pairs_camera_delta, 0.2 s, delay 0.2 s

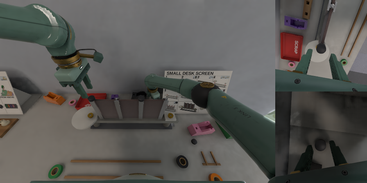R 128 62 716, 20 62 75, 34 68 -65, 40. L -204 -3 370, 0 69 73, 0 73 -69, 42. Base. Head 0 47. Camera 594, 0 -68 -73

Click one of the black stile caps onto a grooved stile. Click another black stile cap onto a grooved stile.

R: position x=+0 y=+7 z=+7 | L: position x=+0 y=+0 z=+0 rotation rx=-0.1 ry=+0.0 rz=+0.0 | base forward=+0 left=+0 turn_left=+0.0
